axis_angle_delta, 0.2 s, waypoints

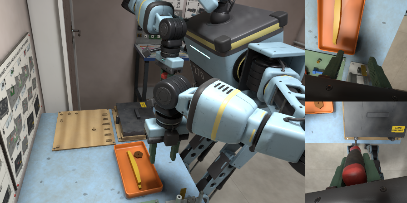R 302 58 1050, -1 1 -100, 21 -98 -1, 29. L 394 317 958, 0 0 -100, -100 2 0, 51. Base. Camera 599 758 1399, -30 -82 -48, -95 29 9

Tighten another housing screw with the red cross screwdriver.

right position: 0.1 0.0 0.0; rotation: 0.00 0.00 1.00 30.0; gripper: 0.0
left position: 0.0 0.0 0.0
